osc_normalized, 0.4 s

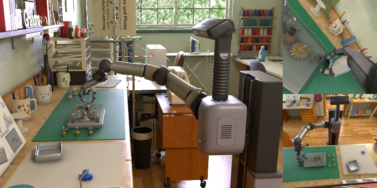R 607 -428 72, 0 0 -100, 100 0 0, 33, tips 15 15 105, 20 60 105, 5 61 105, -8 34 55. Base. Camera 427 1211 496, -6 -97 -23, -100 6 0

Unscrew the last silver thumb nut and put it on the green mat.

[-0.001, 0.174, -0.002, 0.003, 0.002, 0.000, 0.26, -0.003, 0.001, 0.000, 0.000, 0.000, 0.000, 0.000, 0.000, 0.000, 0.000, 0.000, 0.000, 0.001, -0.002, -0.001]
